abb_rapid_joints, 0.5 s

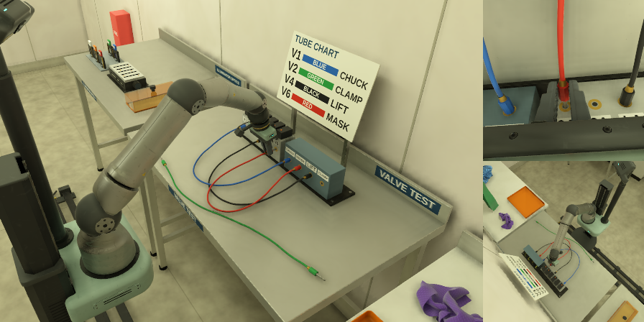R joints 1 43 21 81 -25 45 29, 692 129 68, 28 0 -96, 1 100 0, 14. Torso joints 477. Base. Camera -93 -887 907, 45 69 -57, 83 -55 0
MoveAbsJ [1.0,42.8,21.1,80.5,-25.5,45.3,29.2], vmax, fine, tool0;
g_MoveTo 13.5;
Set_torso [476.7];
Set_base [0.0,0.0,0.0];

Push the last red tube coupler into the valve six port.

MoveAbsJ [0.8,44.7,21.0,76.8,-25.4,46.8,28.2], vmax, fine, tool0;
g_MoveTo 0.0;
